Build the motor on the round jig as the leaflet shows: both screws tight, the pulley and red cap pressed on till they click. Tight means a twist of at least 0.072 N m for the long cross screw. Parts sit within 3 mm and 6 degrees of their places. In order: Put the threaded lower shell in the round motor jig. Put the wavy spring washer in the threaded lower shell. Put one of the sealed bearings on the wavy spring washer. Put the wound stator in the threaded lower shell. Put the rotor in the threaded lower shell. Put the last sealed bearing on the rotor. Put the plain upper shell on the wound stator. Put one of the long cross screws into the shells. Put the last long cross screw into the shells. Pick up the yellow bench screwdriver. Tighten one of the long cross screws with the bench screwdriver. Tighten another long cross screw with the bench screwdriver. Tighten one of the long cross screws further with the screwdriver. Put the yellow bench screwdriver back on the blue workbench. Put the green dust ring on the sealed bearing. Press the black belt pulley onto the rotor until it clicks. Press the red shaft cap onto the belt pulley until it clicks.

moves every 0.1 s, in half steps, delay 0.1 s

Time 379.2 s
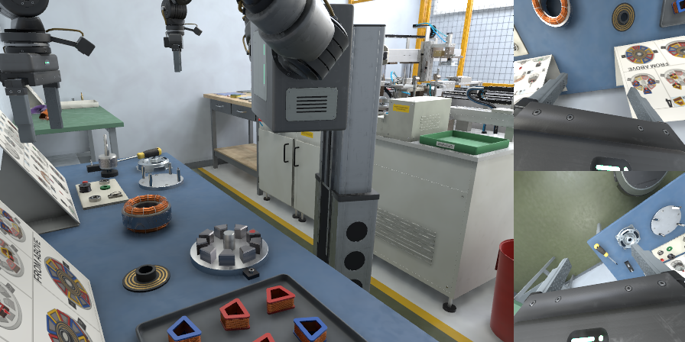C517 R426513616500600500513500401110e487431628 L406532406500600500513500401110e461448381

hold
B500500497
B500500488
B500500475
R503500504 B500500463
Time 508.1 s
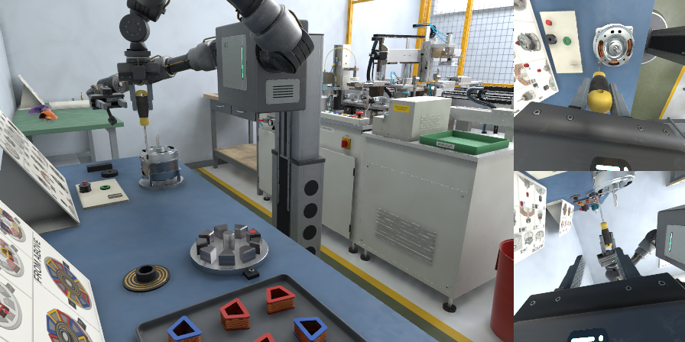C517 R382539560556506417583500556055e386515672 L417537518500600500593500536032e457435479

L500500500500370500500
L498500499500370500500
L498500499500370500500e493514487
L500500500500370500500
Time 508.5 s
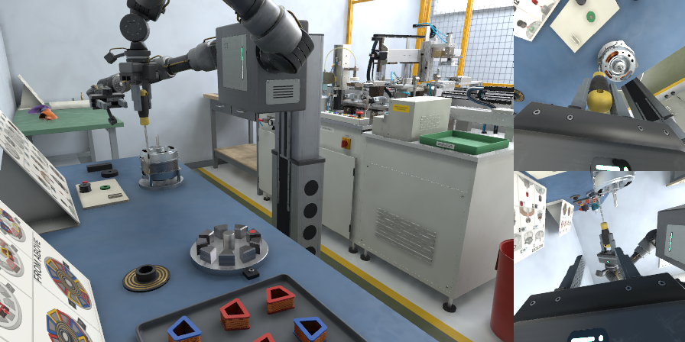C517 R383538560556506417583500556055e386515672 L417537518500600500519500598032e455440476

L500498500500370500500
L500500500500370500500e495514488
L501500498500370500500
L501500498500372500500
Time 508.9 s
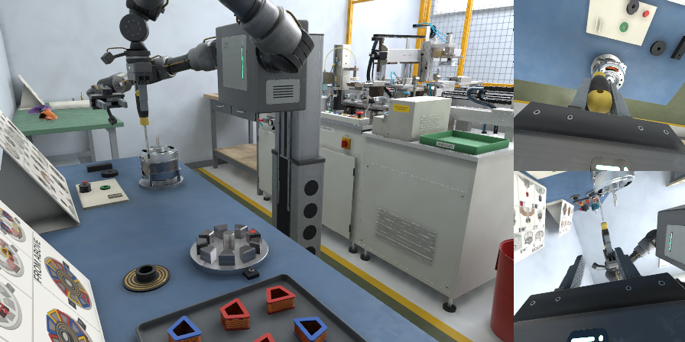C517 R383539560556506417583500556055e386515672 L417537518500600500443500582032e454442474

L501500498500370500500e495516488
L500500500500370500500
L500502500502374501500
L500506500502386501500e494516490
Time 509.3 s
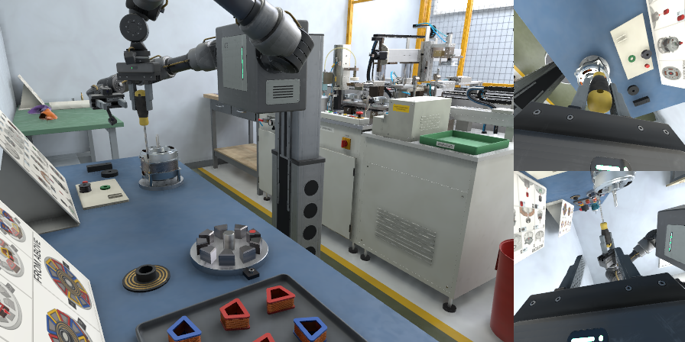C517 R383539560556506417583500556055e386515672 L417537518500600500400500496032e453446471

L501510498501412498500
L503510499501468498500
L502506501500526500500
L502502501500576500500
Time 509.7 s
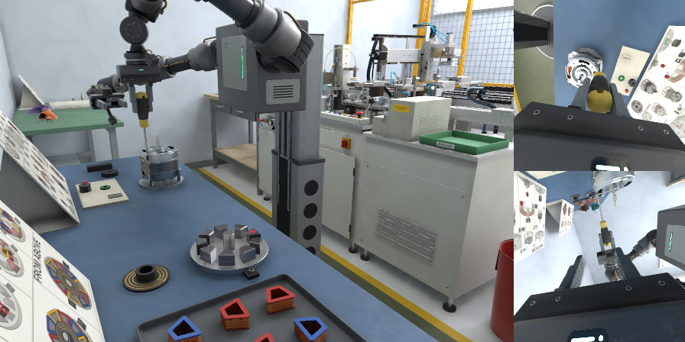C517 R383539560556506417583500556055e386515672 L417538518500600500413500451032e452448470

L500502500500602500500e503486511
L502500501498614499500
L502500501498616499500
L503500499498618499500
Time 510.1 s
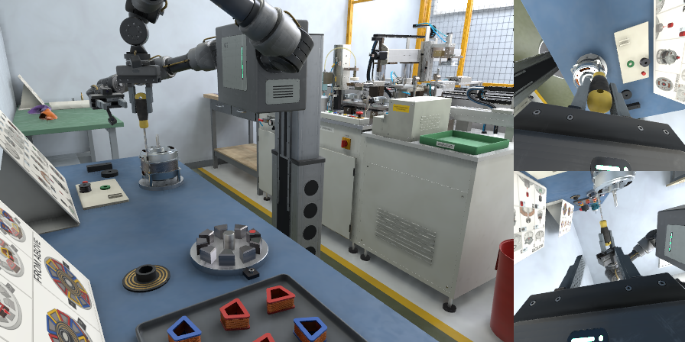C517 R383539560556506417583500556055e386515672 L417539518499600501402499521032e453445471

L503500499498616499500e505482516
L504500497498618499500
L504500497496618500500
L505500498494618499500
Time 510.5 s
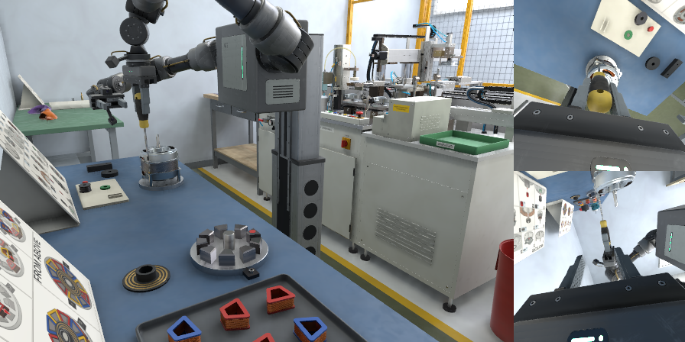C517 R383539560556506417583500556055e386515672 L416539518499600502448497585032e454443473

L505500496494616499500e504480522
L505500494495616497500
L505500494495616497500
L505500496494618499500
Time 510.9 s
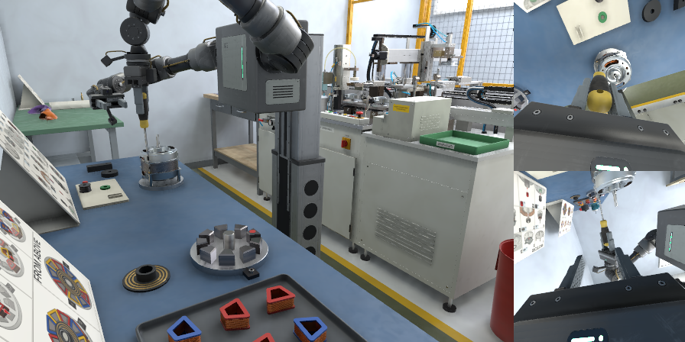C517 R383539560556506417583500556055e386515672 L417539519499600502516498599032e455441474

L505500496496618500500e503478524
L503500495496616500500
L502500496496616500500
L502500496496618500500
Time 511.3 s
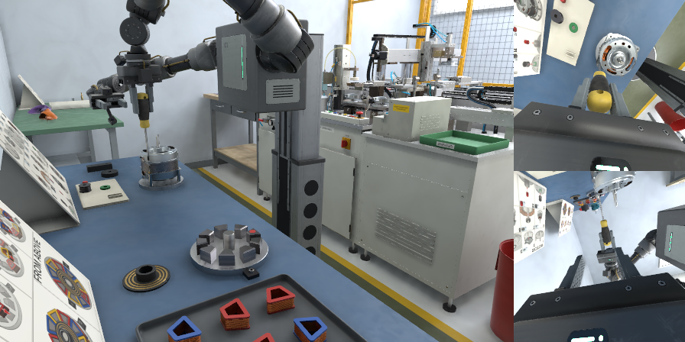C517 R383538560556506417583500556055e386515672 L417539518500600502588499548032e456437478

L503500495496618500500e506482523
L503500495497616501500
L502500496497616501500
L500500496497618501500e505484525
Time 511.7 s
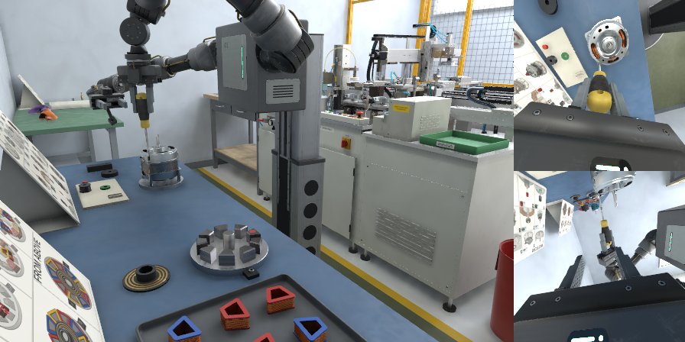C517 R383539560556506417583500556055e386515672 L417539518500600502595501469032e457434480

L500500496495612502500
L500500496496588503500
L499500497496562503500
L497500496497532501500
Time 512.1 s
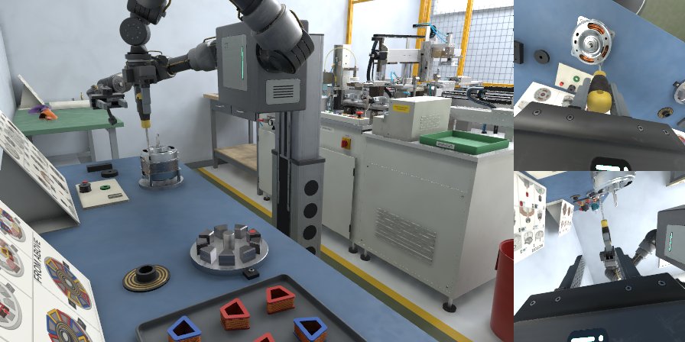C517 R383539560556506417583500556055e386515672 L418539518500600502558501418032e458432483

hold
hold
L499500497496500503500
hold
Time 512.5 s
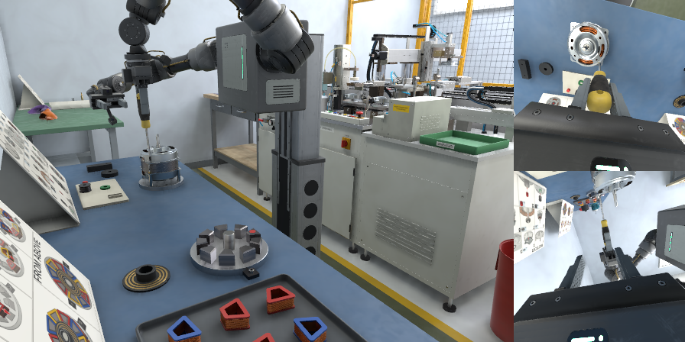C517 R383539560556506417583500556055e386515672 L417539518501600502545501411032e458432483

hold
L497496496496484503500
L497492496497464501500
L497490496497438501500
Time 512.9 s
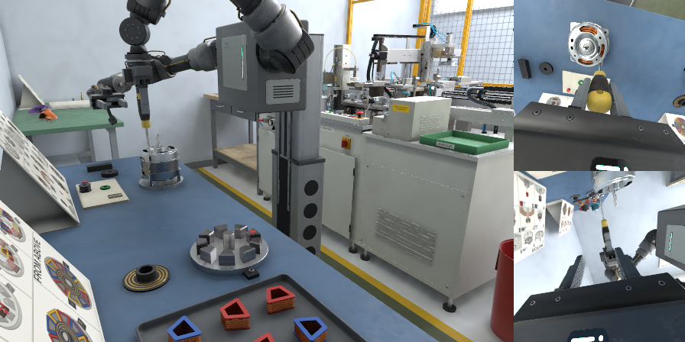C517 R383539560556506417583500556055e386515672 L417539518501600502548501412032e458432483

L499494497497414501500e499500497
L502498501497392501500
L501498503500378500500
L501498503500372500500
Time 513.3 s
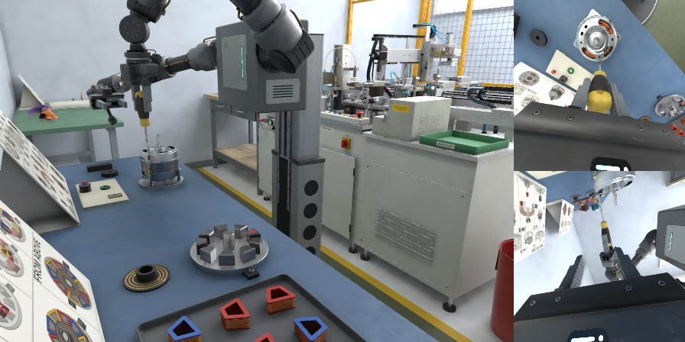C517 R383538560556506417583500556055e386515672 L417538518500600500587500450032e458432482

L500500500500370500500e495516484
L500500500500370500500
L499498502502372501500
L499498502500370500500e494514486
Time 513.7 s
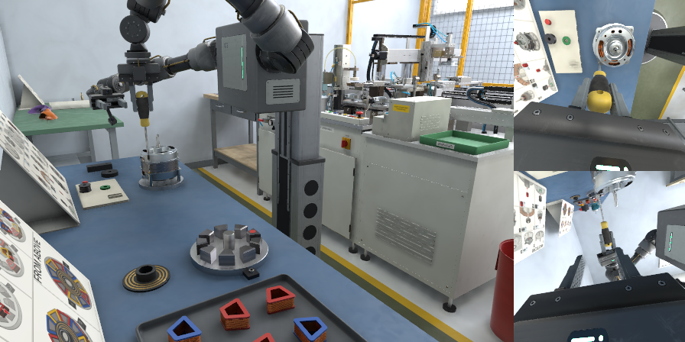C517 R383539560556506417583500556055e386515672 L417538518500600500593500536032e457436479

L500500500500368500500
L500500500500370500500e494512490
L500500500500372500500
L500500500500370500500
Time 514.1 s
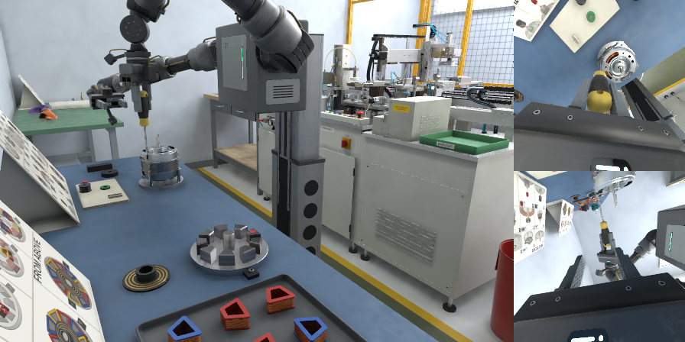C517 R383539560556506417583500556055e386515672 L417538518500600500530500596032e455439476

L500500500500370500500e494514490
L500500500500372500500
L499498497500370500500
L500500500502370501500e496516487
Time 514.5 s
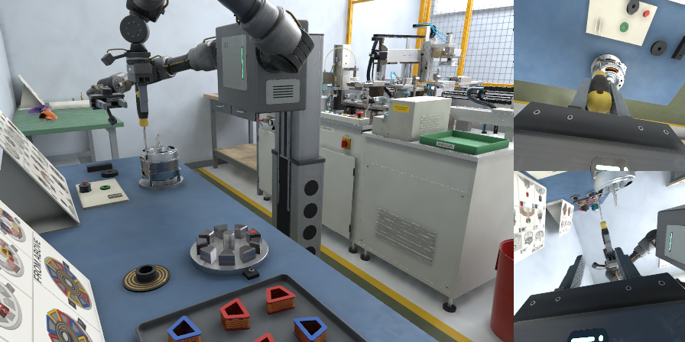C517 R383539560556506417583500556055e386515672 L417538518500600500435500576032e454443473

L501500498502370501500
L501500498501370498500
L500502500501374498500e493516492
L500506500500388500500
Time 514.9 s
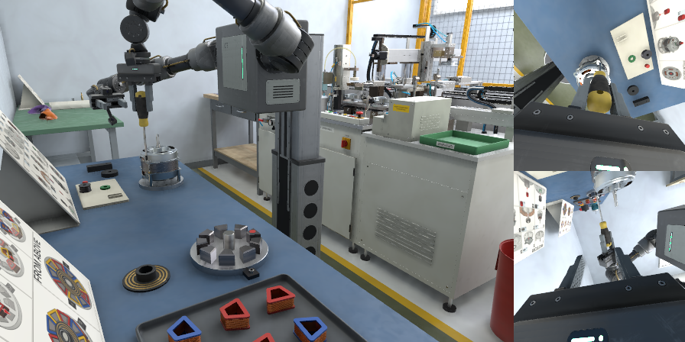C517 R383539560556506417583500556055e386515672 L417538518500600500400500507032e453446471

L502508501500412500500
L503508499500468500500
L501506498500526500500
L501504498500574500500e503490508
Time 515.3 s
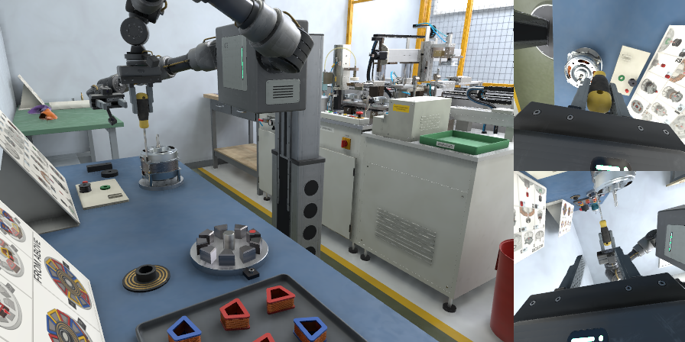C517 R383539560556506417583500556055e386515672 L417539518499600500411500454032e452449470

L500504500498602499500
L500504500498616499500
L500504500498618499500
L501504498497618501500e504484513
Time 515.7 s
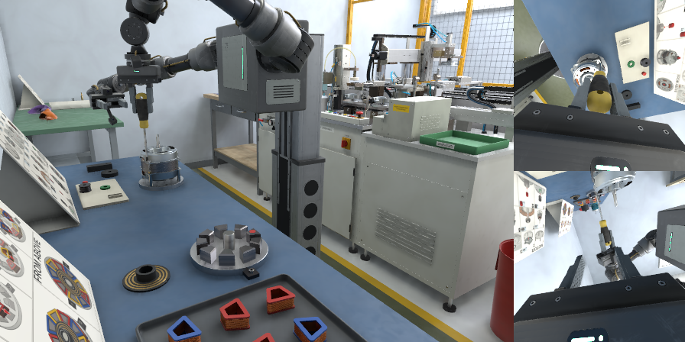C517 R383539560556506417583500556055e386515672 L417539518500600501402500521032e452446471

L501504498497618501500
L501504498497620501500
L499504497497620501500e503482515
L499504497497620501500
